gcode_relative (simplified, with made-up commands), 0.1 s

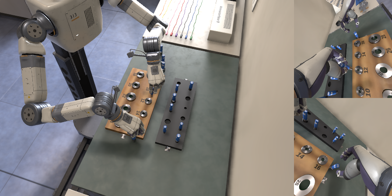R 593 -215 110, 0 0 -100, 92 39 0, 43, tips 15 17 125, 23 75 125, 6 75 125, -10 40 66, -22 39 59. L 536 7 132, 3 -2 -100, -73 69 -3, 5, tips 16 -35 124, 25 -56 126, 6 -55 125, -10 -42 56, -22 -42 51. Camera 921 -539 1009, -35 46 -82, 80 61 0

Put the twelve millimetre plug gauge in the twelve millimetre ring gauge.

T1 G91 G1 X-0.6 Y-0.2 Z-0.8 A0.0 B0.0 C0.0 S36.5
T1 M100 (thumb) 0.0 -3.3 0.8
T1 M100 (index) 0.0 3.0 0.0
T1 M100 (middle) 0.0 1.6 1.0
T2 G91 G1 X-1.8 Y-1.1 Z-8.1 A0.0 B0.0 C0.0 S0.0
